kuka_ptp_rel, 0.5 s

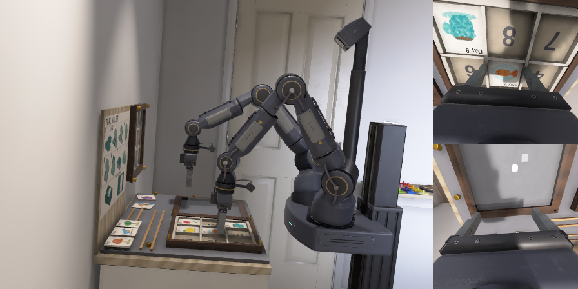R joints -16 45 -21 76 -6 61 4, 565 -197 958, 0 0 -100, -1 100 0, 110. L joints -23 38 -22 111 -13 33 17, 440 169 886, 5 0 -100, -1 100 0, 81. Torso joints 536. Base. Camera 521 1636 1332, -3 -99 -11, -100 2 8

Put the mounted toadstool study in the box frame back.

R: PTP_REL {A1 0.00, A2 0.04, A3 0.01, A4 -0.06, A5 0.00, A6 0.03, A7 0.01}
L: PTP_REL {A1 -0.87, A2 -4.89, A3 0.03, A4 -2.48, A5 -0.03, A6 6.83, A7 -1.12}
L: GRIP(85.6)
